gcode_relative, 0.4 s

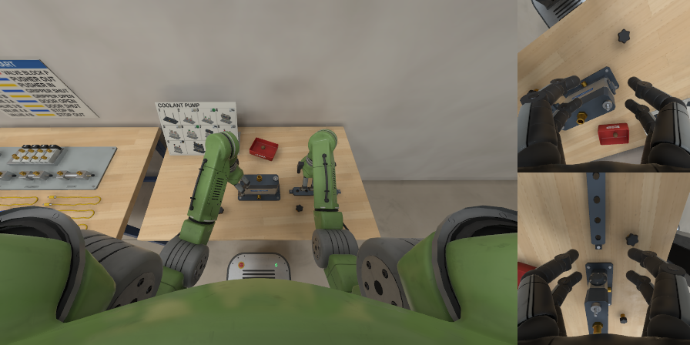R 455 -203 179, 1 0 -100, -100 -2 -1, 67, tips 19 -42 147, 18 41 147, -18 42 147, -18 -42 147. L 405 100 223, 0 0 -100, 51 86 0, 65, tips 19 40 147, 18 -40 146, -18 -41 147, -18 41 147. Base. Head 0 60. Camera 100 0 857, 50 0 -87, 0 -100 0

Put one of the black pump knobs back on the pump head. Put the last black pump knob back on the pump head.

T1 G91 G1 X-28.3 Y-4.2 Z-11.4 A-0.2 B0.2 C3.2 S65.5
T1 M100 (thumb) 0.0 1.3 -0.1
T1 M100 (index) 0.0 -1.9 -0.5
T1 M100 (middle) 0.0 -1.6 0.0
T1 M100 (ring) 0.0 1.6 0.0
T2 G91 G1 X-22.1 Y32.8 Z-22.0 A0.1 B0.1 C16.3 S55.8
T2 M100 (thumb) 0.0 -3.0 0.0
T2 M100 (index) 0.0 4.2 0.4
T2 M100 (middle) 0.0 3.3 -0.5
T2 M100 (ring) 0.0 -4.3 0.1
